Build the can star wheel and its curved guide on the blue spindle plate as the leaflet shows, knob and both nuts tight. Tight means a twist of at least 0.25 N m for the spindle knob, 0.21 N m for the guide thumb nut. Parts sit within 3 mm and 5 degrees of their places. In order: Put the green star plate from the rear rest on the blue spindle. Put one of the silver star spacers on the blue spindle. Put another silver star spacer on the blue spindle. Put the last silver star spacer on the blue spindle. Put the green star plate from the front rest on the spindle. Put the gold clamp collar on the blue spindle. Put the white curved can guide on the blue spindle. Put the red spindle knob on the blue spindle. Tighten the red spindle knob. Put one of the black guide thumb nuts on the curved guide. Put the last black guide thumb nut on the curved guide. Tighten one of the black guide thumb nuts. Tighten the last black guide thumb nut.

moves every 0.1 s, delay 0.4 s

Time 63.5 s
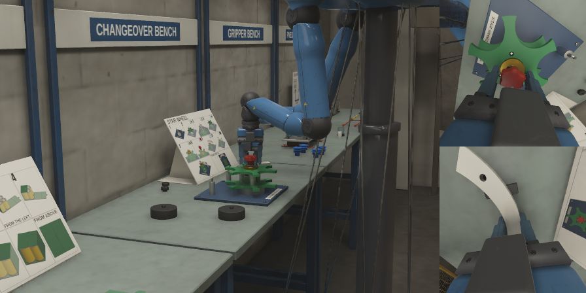C509 R534633898500600500407500538032e602559860 L528607801500600500400500509058e580563742

hold
L500499500500500500460
L500499500500500500490
L500499500500504500490
L500499500500522500490
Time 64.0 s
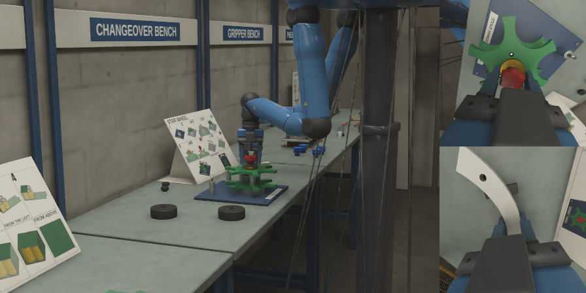C509 R534633898500600500407500538032e602559860 L528607801500600500401500510048e580563742

L500499500500542500500
L500499500500550500500
L500499500500552500500
L500499500500552500500
L500499500500552500500
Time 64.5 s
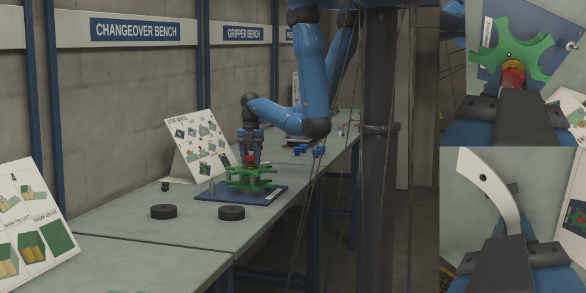C509 R534633898500600500407500538032e602559860 L528607801500600500406500533046e580563742

L500499501500552500500
L500499501500553500500
L499499501500552500500
L499499501499552500500
L499499501499552500500
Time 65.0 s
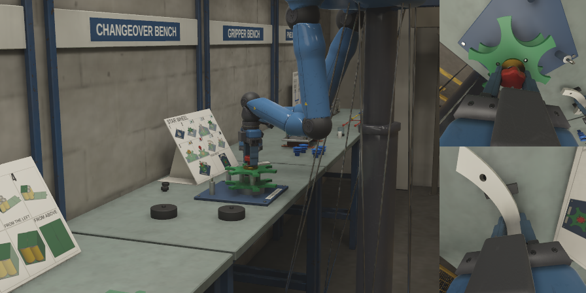C509 R534633898500600500407500538032e602559860 L528607801500600500477500597046e580563742

L499499501500552500500
L500499501500552500500
L500499501499552500500
L500499501500552500500
L500500502500552500500
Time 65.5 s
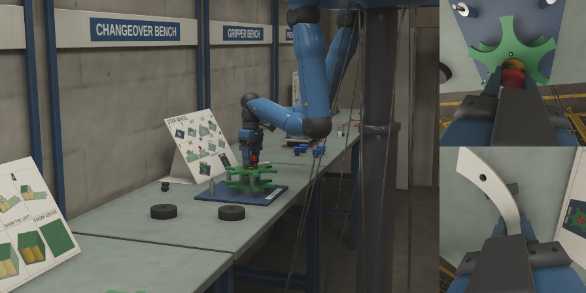C509 R534633898500600500407500538032e602559860 L528607801500600500570500571046e580563742

L500500502500552500500
L500500502500552500500
L500500502500552500500
L500500502500553500500
L501500501500553500500
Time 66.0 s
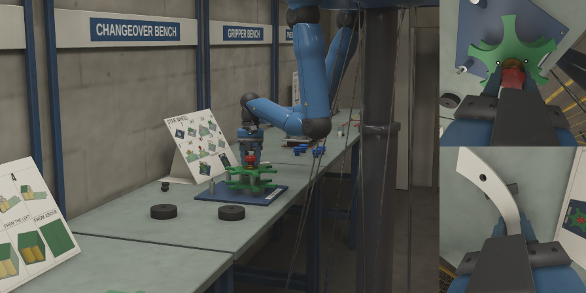C509 R534633898500600500407500538032e602559860 L528607801500600500599500489046e580563742

L501500501500552500500
L501500501500552500500
L501500501500552500500
L501500501500552500500
L501500501500549500500
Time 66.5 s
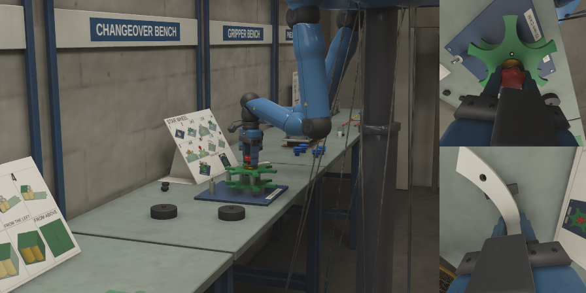C509 R534633898500600500407500538032e602559860 L528607801500600500534500406046e580563742

L501499501500530500500
hold
L501499501500501500500
hold
L501499501500500500512
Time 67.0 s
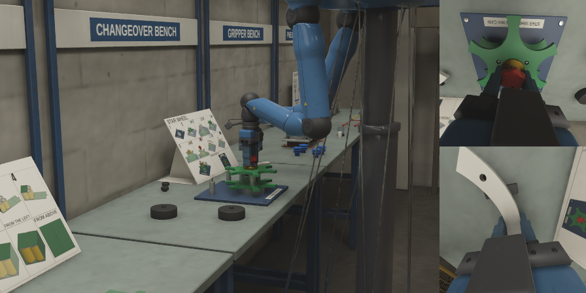C509 R534633898500600500407500538032e602559860 L528608801500600500445500417046e580563742

hold
hold
hold
L500500500500496500500
L500500499500477500500
L500500499500458500500
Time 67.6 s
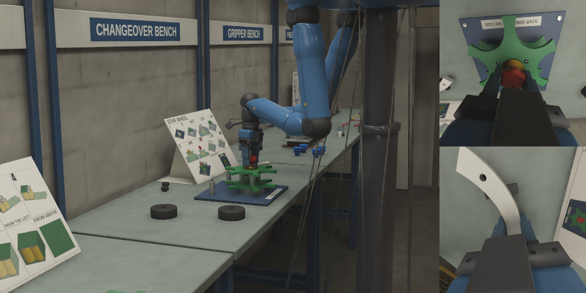C509 R534633898500600500407500538032e602559860 L528607801500600500441500419055e580563742

L500500500500450500500
L500500500500448500500
L500500500500448500500
L501500500500448500500
L500500500500448500500
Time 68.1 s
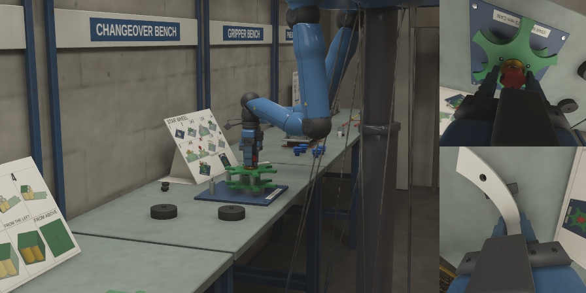C509 R534633898500600500407500538032e602559860 L528607801500600500482500402058e580563742

L500500500500448500500
L500500500500448500500
L500500500500448500500
L500499500500448500500
L500499500500448500500
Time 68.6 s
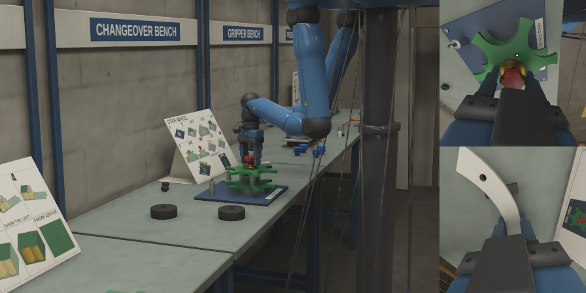C509 R534633898500600500407500538032e602559860 L528607801500600500573500432058e580563742

L500500500500448500500
L500500500500448500500
L500500500500448500500
L500500500500448500500
L500500500500448500500
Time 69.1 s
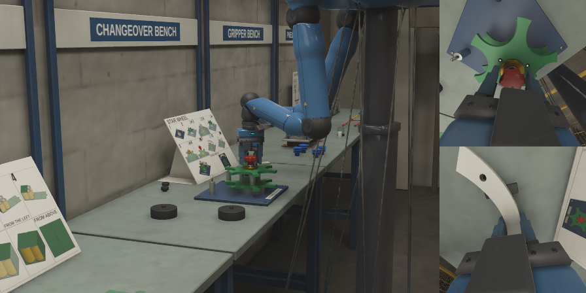C509 R534633898500600500407500538032e602559860 L528607801500600500599500516058e580563742

L500500499500448500500
L501499499500448500500
L501499500500448500500
L500500500500448501500
L500500500500448501500
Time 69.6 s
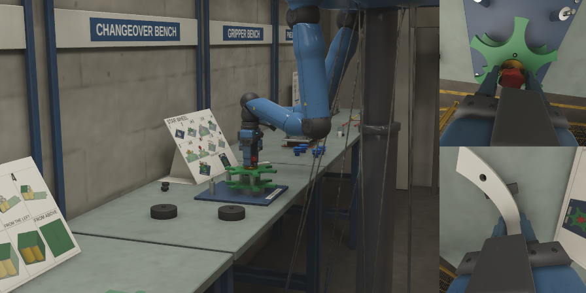C509 R534633898500600500407500538032e602559860 L528608801500600499539500592058e580563742

L500500500501448500500
L500500500501448500500
L500500500500448500500
L500500500500452500500
L500500500500471500500
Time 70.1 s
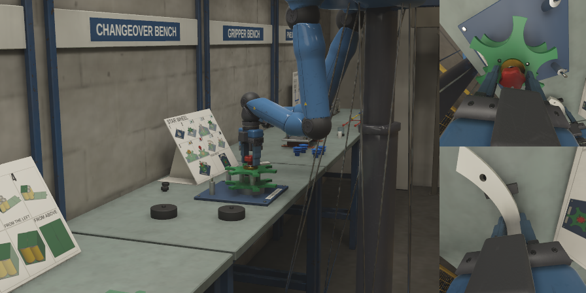C509 R534633898500600500407500538032e602559860 L528607801500600500435500576058e580563742

L500499500500490500500
hold
hold
L500500500500500500460
L500500500500500500460
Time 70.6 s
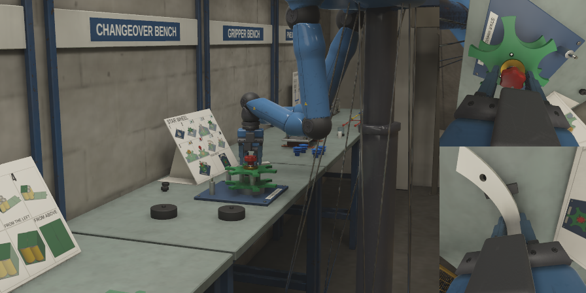C509 R534633898500600500407500538032e602559860 L528608801500600500401500510058e580563742

L500500500500500500460
L500500500500500500460
L500500500500500500490
L500500500500500500490
L500500500500504500490
L500500500500523500500
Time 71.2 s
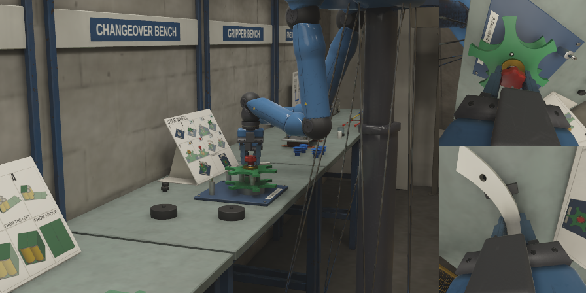C509 R534633898500600500407500538032e602559860 L528607801500600500400500509046e580563742

L500500500500542500500
L500500500500550500500
L500500500500552500500
L500500500500552500500
L500500500500552500500
L499500500500552500500
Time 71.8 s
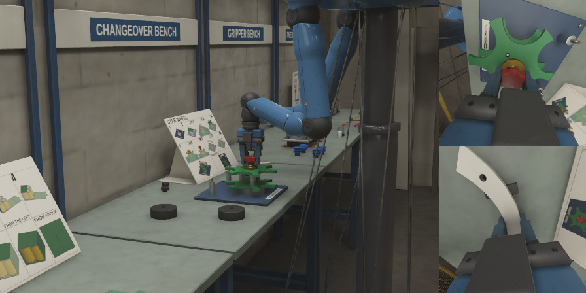C509 R534633898500600500407500538032e602559860 L528607801500600500409500542046e580563742

L499500501500552500500
L499500501500552500500
L499500501500552500500
L499500501500553500500
L499500501500553500500
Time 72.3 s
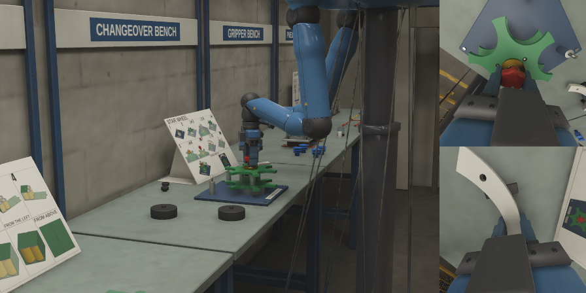C509 R534633898500600500407500538032e602559860 L528607801500600500487500599046e580563742

L499500501500552500500
L500500501500552500500
L500500502500552500500
L500500502500552500500
L500500502500552500500
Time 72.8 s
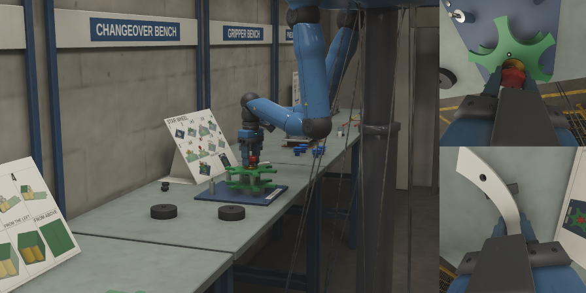C509 R534633898500600500407500538032e602559860 L528608801500600500577500564046e580563742

L500500502500552500500
L500500502500552500500
L500500502500552500500
L501500502500552500500
L501500501500552500500
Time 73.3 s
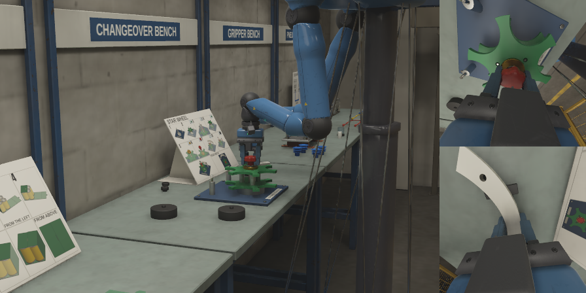C509 R534633898500600500407500538032e602559860 L528608801500600500595500469046e580563742

L501500501500553500500
L501500501500553500500
L501500501500552500500
L501500501500548500500
L501500501500529500500
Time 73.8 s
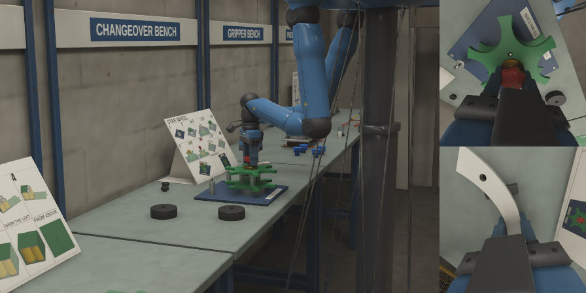C509 R534633898500600500407500538032e602559860 L528608801500600500525500403046e580563742

L501500501500510500500
hold
hold
L501500500500500500512
hold
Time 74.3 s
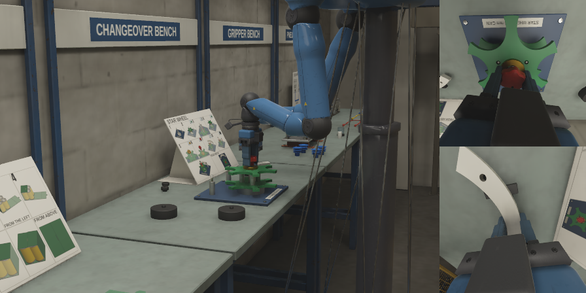C509 R534633898500600500407500538032e602559860 L528608801500600500443500418046e580563742

hold
L501500500500499500500
hold
hold
L500500500500496500500
L500500500500478500500
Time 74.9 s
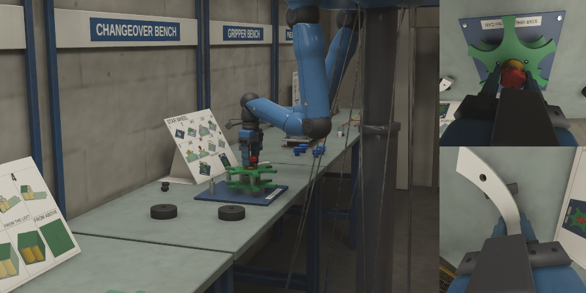C509 R534633898500600500407500538032e602559860 L528608801500600500441500419058e580563742

L500500500500458500500
L500500500500450500500
L500499500500448500500
L500499500500448500500
L500500501500448500500
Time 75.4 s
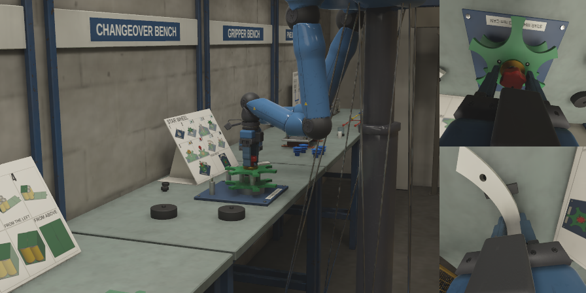C509 R534633898500600500407500538032e602559860 L528608801500600500463500407058e580563742

L500500500500448500500
L500500500500448500500
L500500500500448500500
L500500500500448500500
L500499500500448500500
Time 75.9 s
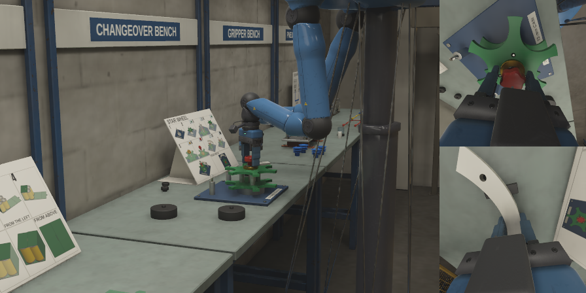C509 R534633898500600500407500538032e602559860 L528608801500600500558500419058e580563742

L500500500500448500500
L500500500500448500500
L500500500500448500500
L500499500500448500500
L500500500500448500500
